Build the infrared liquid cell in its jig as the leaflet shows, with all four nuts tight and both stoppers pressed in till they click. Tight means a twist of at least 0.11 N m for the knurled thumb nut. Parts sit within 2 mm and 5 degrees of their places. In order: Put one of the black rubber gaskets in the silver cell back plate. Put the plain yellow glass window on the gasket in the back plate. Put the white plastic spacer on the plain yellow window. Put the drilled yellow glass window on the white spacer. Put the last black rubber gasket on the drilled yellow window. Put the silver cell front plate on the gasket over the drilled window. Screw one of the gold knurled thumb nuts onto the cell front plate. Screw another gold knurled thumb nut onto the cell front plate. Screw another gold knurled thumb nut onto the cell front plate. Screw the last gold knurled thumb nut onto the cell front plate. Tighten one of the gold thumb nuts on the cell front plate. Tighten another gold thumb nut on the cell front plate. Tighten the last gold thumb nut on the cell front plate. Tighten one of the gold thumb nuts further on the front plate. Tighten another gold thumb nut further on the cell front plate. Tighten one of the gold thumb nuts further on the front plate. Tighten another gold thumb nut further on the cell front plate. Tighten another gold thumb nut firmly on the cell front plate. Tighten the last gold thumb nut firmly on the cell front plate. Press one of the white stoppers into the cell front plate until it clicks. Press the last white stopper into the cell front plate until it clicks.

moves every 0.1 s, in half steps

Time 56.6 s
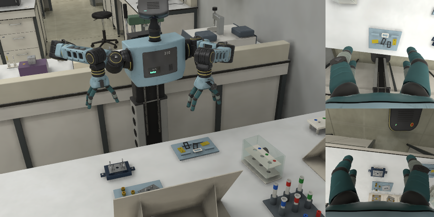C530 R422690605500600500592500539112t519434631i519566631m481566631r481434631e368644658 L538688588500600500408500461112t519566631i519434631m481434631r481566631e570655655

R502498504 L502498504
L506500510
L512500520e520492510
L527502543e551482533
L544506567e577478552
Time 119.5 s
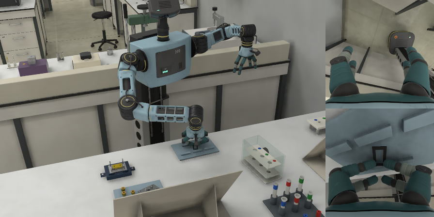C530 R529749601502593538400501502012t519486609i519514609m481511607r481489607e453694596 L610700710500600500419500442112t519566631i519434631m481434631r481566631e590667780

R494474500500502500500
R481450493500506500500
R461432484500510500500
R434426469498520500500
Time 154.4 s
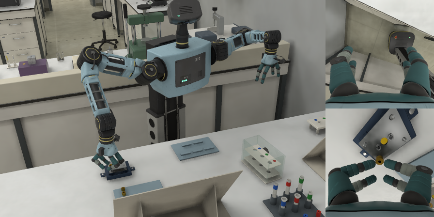C530 R432739543496599488594500467014t519485609i519515610m481515609r481485609e414639607 L634700678500600500419500442112t519566631i519434631m481434631r481566631e614667748

R525500498496344501500e485522519
R524500502498342501500
R523500508500340500500
R521500514500340500500
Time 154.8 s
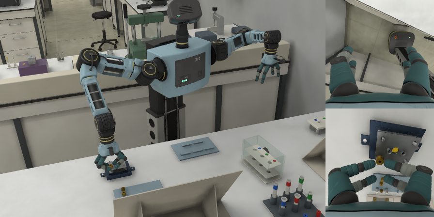C530 R436739543507599488586500551014t519485609i519515610m481515609r481485609e412642609 L634700678500600500419500442112t519566631i519434631m481434631r481566631e614667748

R520498519500340500500e487528509
R515500522498340500500
R510498525498340500500
R504500526500340500500
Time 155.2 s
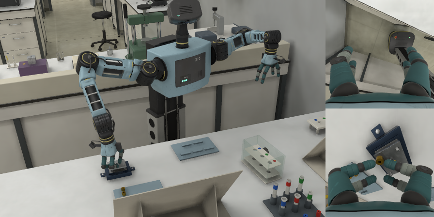C530 R439739546513599497517500599014t519485609i519515610m481515609r481485609e410646610 L634700678500600500419500442112t519566631i519434631m481434631r481566631e614667748

R499500527500340500500
R496500526502348500500e495522495
R495500519502390499500e497516497
R495498511500436498500
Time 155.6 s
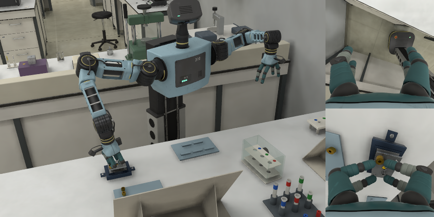C530 R438739550511599508445500583014t519485609i519515610m481515609r481485609e410649610 L634700678500600500419500442112t519566631i519434631m481434631r481566631e614667748

R497498505500474500500
hold
hold
hold
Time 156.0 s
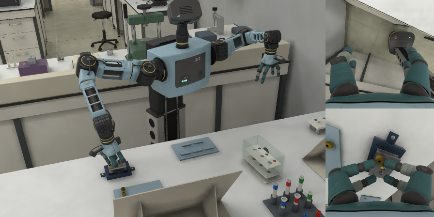C530 R438739551511599508439500579014t519485609i519515610m481515609r481485609e410649610 L634700678500600500419500442112t519566631i519434631m481434631r481566631e614667748

R494500507500454500500
R489500512500408500500
R482500514500372500500
R479500511500358500500
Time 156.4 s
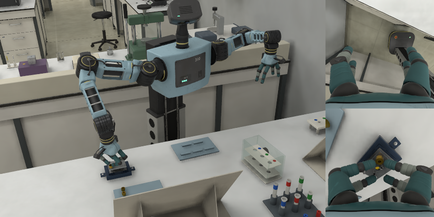C530 R436739552506599512410500544014t519485609i519515610m481515609r481485609e410649609 L634700678500600500419500442112t519566631i519434631m481434631r481566631e614667748

R476500506500352500500e499508496
R477500502502350500500e499506496
R476498498502350500500e498506500
R477498494502350500500e500500498
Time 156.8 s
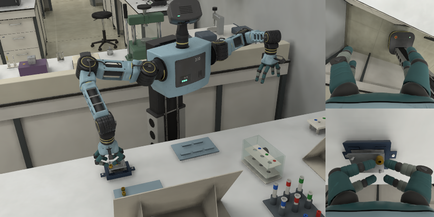C530 R432739552495599513407500464014t519485609i519515610m481515609r481485609e410650608 L634700678500600500419500442112t519566631i519434631m481434631r481566631e614667748

R478498488500350500500e500500502
R481500485500350500500t500505500i500494499m500496500r500505500e499500504
R486500480500350500500e499500506
R491500479500356500500t500505500m500496500e498500508
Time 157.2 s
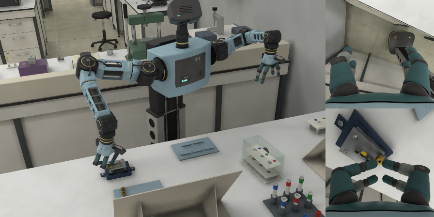C530 R429739549487599505463500407006t519489609i519511609m481512609r481489609e409650609 L634700678500600500419500442112t519566631i519434631m481434631r481566631e614667748

R496498484500390500500i500499500m500496500r500505500e498500508
R496500491500430500500t500499500i500501500m500496500r500505500e499500506
R499500496500464500500m500496501e500500502
R500500500500490500500m500496501r500504501
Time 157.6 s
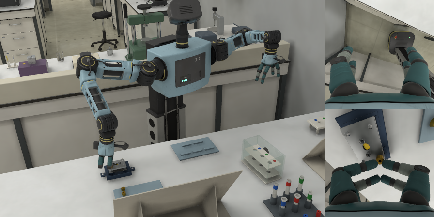C530 R428739547486599500502500400007t519489609i519512609m481508609r481494609e409650610 L634700678500600500419500442112t519566631i519434631m481434631r481566631e614667748

R502500507500540500500m500495500r500503500
R502500515500590500500t500502499i500497499m500498498r500502498
R507500520500630500500t500505497i500494496m500495495r500505495
R511500523500648500500t500506496i500491494m500493493r500508493
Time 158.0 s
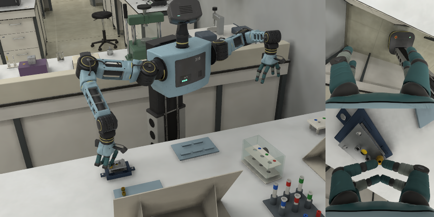C530 R429739550488599506457500410005t519490608i519511609m481507609r481495608e409650609 L634700678500600500419500442112t519566631i519434631m481434631r481566631e614667748

R515500522500654500500i500492495r500507494e501506494
R520500518502656500500t500505497m500494495e499508498
R521500514502658500500
R525500508502658500500
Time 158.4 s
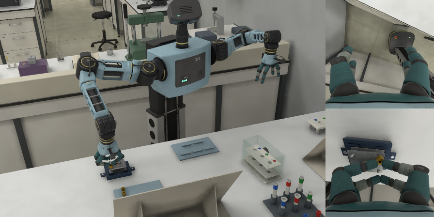C530 R432739552497599513404500473005t519490609i519511609m481506608r481495608e409651609 L634700678500600500419500442112t519566631i519434631m481434631r481566631e614667748

R524500502500658500500
R525500498500656500500e498500508
R523500491500656500500
R520500486500658500500
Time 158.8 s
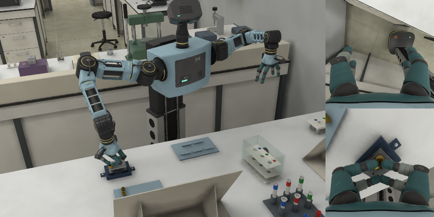C530 R437739552508599511417500555005t519490609i519511609m481506608r481495608e409650609 L634700678500600500419500442112t519566631i519434631m481434631r481566631e614667748

R517500484500658500500
R513500481500658500500
R508500477500658500500e502486507
R502500476500658500500e503486505
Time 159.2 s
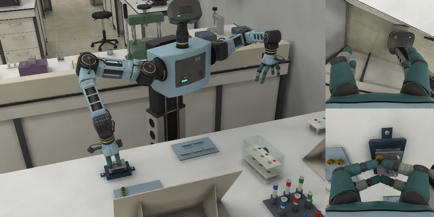C530 R439739548513599502488500599005t519490609i519511609m481506608r481495608e410648610 L634700678500600500419500442112t519566631i519434631m481434631r481566631e614667748

R496500476500658498500e503486505
R491500477500658498500
R486500480500656500500
R482500483500656500500
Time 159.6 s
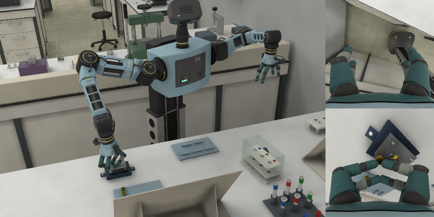C530 R437739544510599491567500574005t519490609i519511609m481506608r481495608e411645610 L634700678500600500419500442112t519566631i519434631m481434631r481566631e614667748

R478500488498658500500e512474493
R475500492498658500500e513476489
R474500498498658501500e511480488
R474500504500658500500e512482485
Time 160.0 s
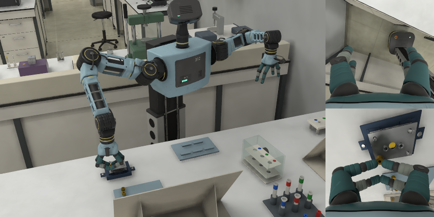C530 R433739542499599486600500497005t519490609i519511609m481506608r481495608e413641609 L634700678500600500419500442112t519566631i519434631m481434631r481566631e614667748

R475500510500658500500e512486485
R476500514500650500500t500504498i500494496m500495497r500505497e515482481
R480498515500616500500t500501499i500498499m500498499r500502499e540448465
R489500512500574502500t500499500i500501500m500501500r500499500e570422443
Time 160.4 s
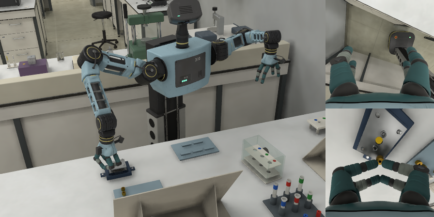C530 R430739544491599491570500429005t519490608i519511609m481507608r481495608e415637606 L634700678500600500419500442112t519566631i519434631m481434631r481566631e614667748

R495500505500536502500t500496500i500503500m500503500r500497500e569428445
R500502502t500494500i500504499m500505499r500495499
R500500500498504500500t500497500i500504500
Ri500501500m500505500r500493500
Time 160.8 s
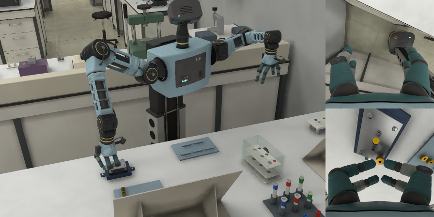C530 R430740544489599491563500422014t519485608i519515609m481511608r481490608e424628599 L634700678500600500419500442112t519566631i519434631m481434631r481566631e614667748

Rt500500501
R500500502m500503501
R502500500500492500500r500498501
R507500496500454500500
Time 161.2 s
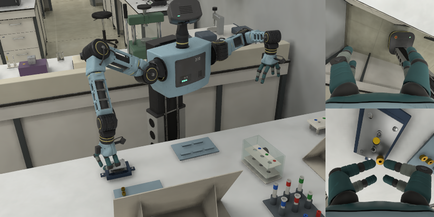C530 R430740544489599491564500424013t519485609i519514609m481514609r481486609e424628599 L634700678500600500419500442112t519566631i519434631m481434631r481566631e614667748

R513500491500410500500
R517500490500374500500i500501500
R520500493500356500500
R521498497500350500500
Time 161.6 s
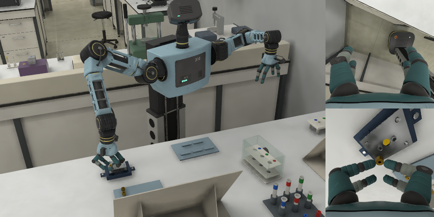C530 R433740543497599487598500479014t519485609i519515609m481515609r481486609e421631602 L634700678500600500419500442112t519566631i519434631m481434631r481566631e614667748

R525498500500348500500
R524498504500348500500e466540529
R524500510500348500500
R521500516498348500500
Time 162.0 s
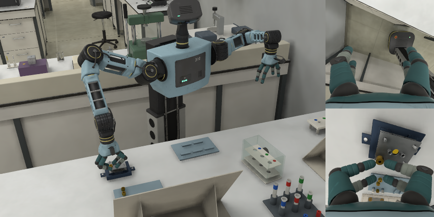C530 R436739543508599489582500558014t519485609i519515609m481515609r481486609e416636606 L634700678500600500419500442112t519566631i519434631m481434631r481566631e614667748

R518500519500348498500
R513500522500348498500
R508500525500348498500
R504500526500348500500e486528505
